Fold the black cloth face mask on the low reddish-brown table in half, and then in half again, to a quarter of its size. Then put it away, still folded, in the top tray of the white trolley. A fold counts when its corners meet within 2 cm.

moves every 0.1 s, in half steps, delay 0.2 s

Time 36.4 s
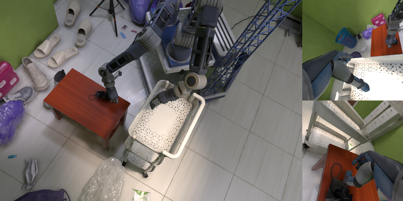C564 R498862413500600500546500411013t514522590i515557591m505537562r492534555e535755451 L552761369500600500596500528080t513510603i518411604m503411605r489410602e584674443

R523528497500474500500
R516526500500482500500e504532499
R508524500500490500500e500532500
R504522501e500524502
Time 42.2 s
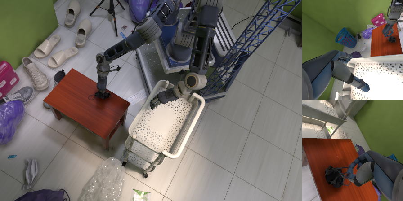C564 R481846420500600500488500401000t514530591i516540592m506537555r492535548e534740454 L552761369500600500596500528080t513510603i518411604m503411605r489410602e584674443

hold
hold
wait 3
R489500502500510500500e500508498
R475504500500520500500e499512498
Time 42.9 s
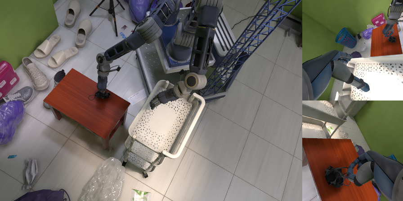C564 R481846420500600500489500401000t514530591i516540592m506537555r492535548e534740454 L552761369500600500596500528080t513510603i518411604m503411605r489410602e584674443

R467506500500526500500
R460508503500532500500
R458514502500534500500
R459516500500534500500
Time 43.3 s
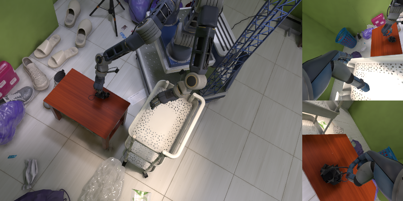C564 R474848420500600500470500405000t514530591i516540592m506537555r492535548e533742454 L552761369500600500596500528080t513510603i518411604m503411605r489410602e584674443

R459520498500532500500
R462526497500532500500e490532500
R464530495500532502500e495538497
R466530496500530502500
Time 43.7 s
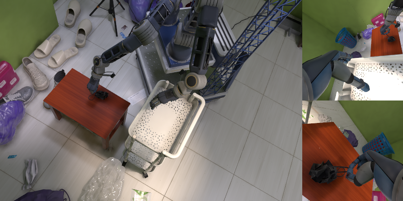C564 R464853420501600500447501415000t514530591i516540592m506537555r492535548e530747454 L552761369500600500596500528080t513510603i518411604m503411605r489410602e584674443

R472524497500524500500
R480516499500518500500
R490506500
R498500500
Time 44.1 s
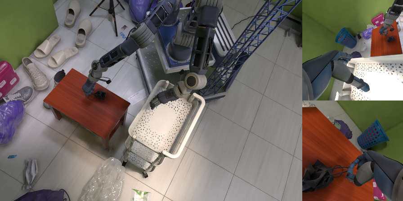C564 R458859419501600500432501427000t514530591i516540592m506537555r492535548e527753455 L552761369500600500596500528080t513510603i518411604m503411605r489410602e584674443

R500498500500500502500
hold
hold
R498504501500502500500
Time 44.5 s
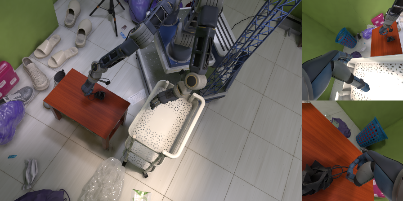C564 R458859419500600500431500427000t514530591i516540592m506537555r492535548e527754455 L552761369500600500596500528080t513510603i518411604m503411605r489410602e584674443

R491512502500506500500
R487518503500508500500
R485520501498508500500
R487520501500508500500
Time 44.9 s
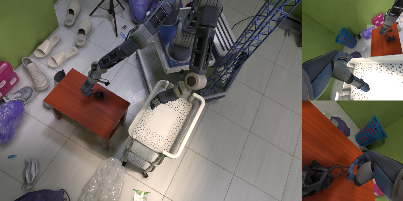C564 R456862419500600500429500430000t514530591i516540592m506537555r492535548e525756455 L552761369500600500596500528080t513510603i518411604m503411605r489410602e584674443

R489520502500508500500
R491520502500506500500
R493518502500506500500
R494514501500506502500
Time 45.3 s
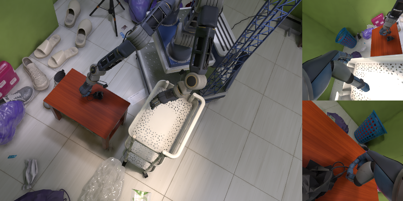C564 R453867419501600500425501434000t514530591i516540592m506537555r492535548e523761457 L552761369500600500596500528080t513510603i518411604m503411605r489410602e584674443

R496510499
R498504500
hold
hold
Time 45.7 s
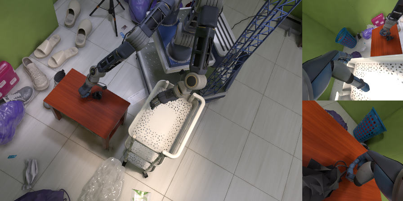C564 R452870419500600500423500436000t514530591i516540592m506537555r492535548e522763457 L552761369500600500596500528080t513510603i518411604m503411605r489410602e584674443

R502498500
hold
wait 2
R501498504500510500500
R501500506500520500500
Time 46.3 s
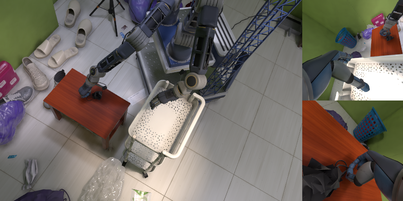C564 R452870419500600500423500436000t514530591i516540592m506537555r492535548e522764457 L552761369500600500596500528080t513510603i518411604m503411605r489410602e584674443

R501502506498528500500
R500504508500534500500
R502504511500538500500
R502502511500536500500
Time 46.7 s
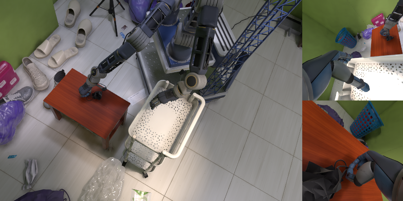C564 R452871420500600500413500450000t514530591i516540592m506537555r492535548e524764456 L552761369500600500596500528080t513510603i518411604m503411605r489410602e584674443

R502502509500528500500
R501500506500520500500
R501500502500512500500
hold
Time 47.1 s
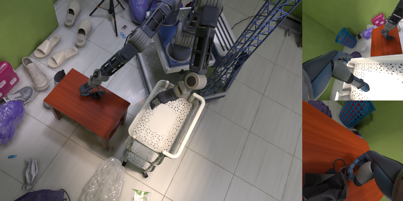C564 R452872422500600500404500472000t514530591i516540591m506537555r492535548e525764456 L552761369500600500596500528080t513510603i518411604m503411605r489410602e584674443

hold
hold
R498498501
R493498502
R491500504
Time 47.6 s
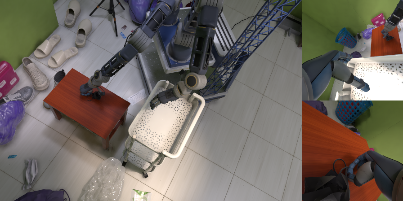C564 R452872422500600500403500475000t514530591i516540591m506537555r492535548e525764456 L552761369500600500596500528080t513510603i518411604m503411605r489410602e584674443

R491500504500498500500
R493500502
R496498501
R498498501500500502500
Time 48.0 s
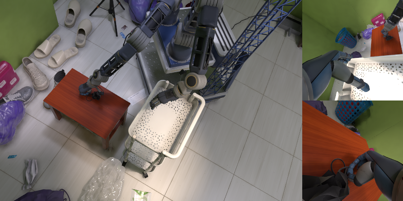C564 R450872423500600500403500475000t514530591i516540592m506537555r492535548e523765457 L552761369500600500596500528080t513510603i518411604m503411605r489410602e584674443

hold
hold
hold
hold
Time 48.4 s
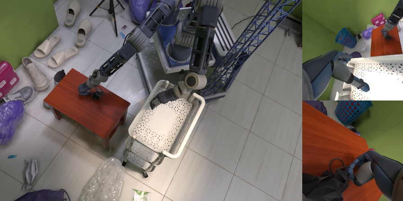C564 R450872423500600500403500475000t514530591i516540592m506537555r492535548e523765457 L552761369500600500596500528080t513510603i518411604m503411605r489410602e584674443

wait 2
Rt501504498i501497497
Rt500499499i499505499m500500502r500499503
Rt500493499i498514500m500500506r500499505
Rt500490501i498517501m500501506
Rm500500502r500499505
Rt500496500m499500503
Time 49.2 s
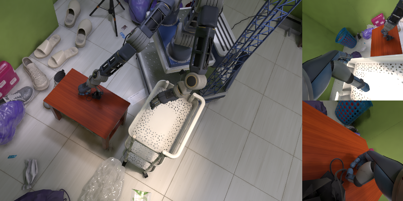C564 R450872423500600500403500475007t514525590i515552591m506537559r492534552e523765457 L552761369500600500596500528080t513510603i518411604m503411605r489410602e584674443

hold
hold
Rm500500501
hold
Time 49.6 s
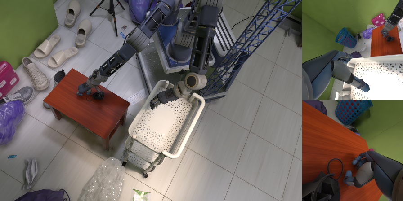C564 R450872423500600500403500475014t514521590i514558592m505537563r492534556e523765457 L552761369500600500596500528080t513510603i518411604m503411605r489410602e584674443

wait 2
R500494500
R500484500
R500474500
R502468500
R508454500500494498500
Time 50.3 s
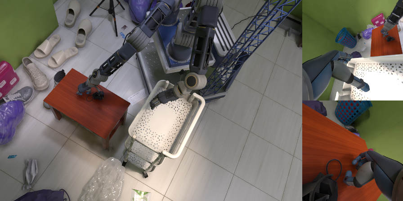C564 R450869423500600500403499475014t514521590i514558592m505537563r492534556e523762457 L552761369500600500596500528080t513510603i518411604m503411605r489410602e584674443

R517436498502482499500
R519432498502476500500
R519444498500478500500
R513464499500486500500e513468499
